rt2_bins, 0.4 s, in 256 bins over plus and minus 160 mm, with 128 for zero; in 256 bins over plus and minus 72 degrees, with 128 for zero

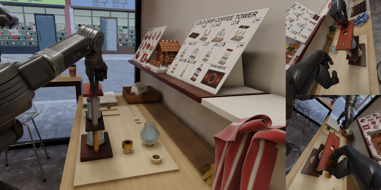R 436 -13 1092, 0 -1 -100, -10 100 -1, 22, tips 13 27 124, 24 65 126, 7 63 125, -9 40 61, -21 39 55. L 363 253 1093, 0 0 -100, -82 57 0, 11, tips 17 -28 107, 17 -65 108, 7 -43 74, -10 -40 66, -22 -39 59. Base. Camera 642 -770 1281, 0 96 -27, 100 1 2

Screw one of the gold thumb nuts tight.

0 128 128 128 128 128 48 236 129 128 127 128 128 128 128 128 128 128 129 125 127 129 126 128 128 128 128 128 128 225 128 128 128 128 128 128 128 128 128 128 128 128 128 128 128 128 128 128
